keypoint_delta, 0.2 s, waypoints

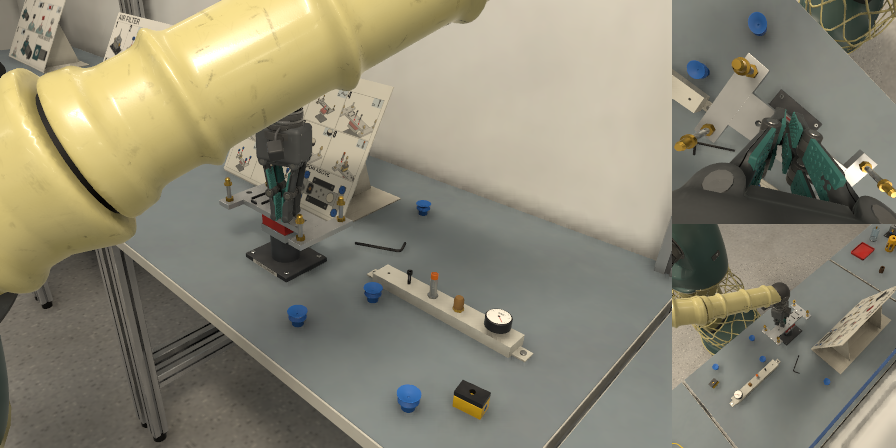R -90 450 872, -3 100 -7, -92 0 39, 8. Camera 576, 0 48 87, 100 1 0

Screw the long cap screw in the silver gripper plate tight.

R497500502480501501505500509
